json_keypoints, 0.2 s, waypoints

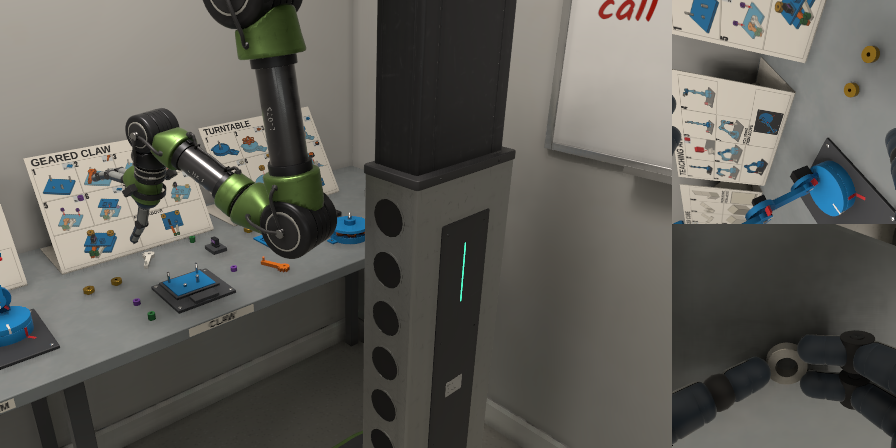R 351 -602 13, 0 0 -100, -37 93 0, 15, tips 0 -16 129, 12 16 131, -12 16 131. L 464 340 232, 80 21 -56, -54 -14 -83, 126, tips 0 75 145, 12 -74 147, -12 -74 147. Base. Camera -733 751 692, 70 -59 -39, -65 -76 -1
{"right": {"points": [350.9, -601.6, 132.8, 358.0, -618.5, 12.8, 345.0, -585.6, 12.7], "thumb": [0.0, -16.3, 128.9], "index": [11.5, 16.0, 130.6], "middle": [-11.5, 16.1, 130.6]}, "left": {"points": [368.0, 314.9, 299.1, 424.8, 330.1, 171.5, 503.7, 350.7, 292.7], "thumb": [0.0, 75.2, 145.4], "index": [11.5, -74.1, 146.5], "middle": [-11.5, -74.1, 146.5]}, "base": [0.0, 0.0, 0.000]}

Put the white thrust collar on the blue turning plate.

{"right": {"points": [352.6, -597.2, 162.9, 356.1, -606.1, 42.8, 348.8, -587.1, 42.9], "thumb": [0.0, -13.0, 127.0], "index": [11.5, 13.0, 129.2], "middle": [-11.5, 13.1, 129.2]}, "left": {"points": [367.9, 315.0, 299.1, 424.7, 330.0, 171.5, 503.6, 350.7, 292.8]}, "base": [-0.2, 0.0, 0.000]}
